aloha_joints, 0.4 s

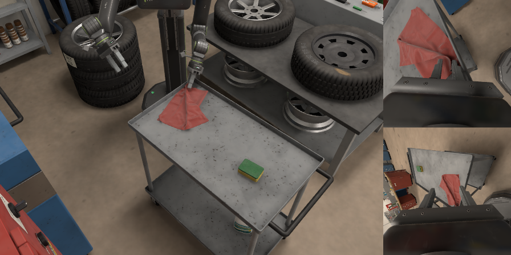R joints 43 16 99 48 -103 61, 623 -136 1070, 39 55 -74, -35 -66 -67, 60. L joints -8 -9 118 12 -76 -82, 451 149 816, 56 -29 -77, -82 -30 -49, 23. Torso joints 746. Camera 1772 280 2001, -65 -6 -76, -6 100 -3
[-0.143, -0.153, 2.052, 0.210, -1.322, -1.440, 0.21, 0.748, 0.276, 1.731, 0.846, -1.790, 1.070, 0.55, 0.746]

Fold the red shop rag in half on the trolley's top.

[-0.101, -0.075, 2.184, 0.256, -1.493, -1.327, 0.28, 0.748, 0.276, 1.729, 0.846, -1.790, 1.069, 0.55, 0.746]
